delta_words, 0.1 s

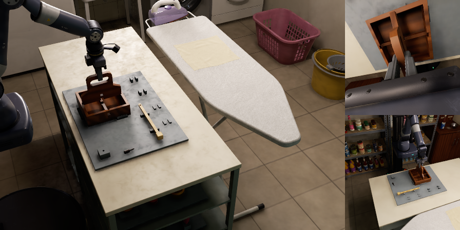R -326 1004 1464, -3 100 9, 41 9 -91, 13. Base. Camera 1198, -1 64 77, 100 2 0

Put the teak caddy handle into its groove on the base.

R left 4 down 11 away 8 tipnear 3 tipright 1 close 13 B500500500
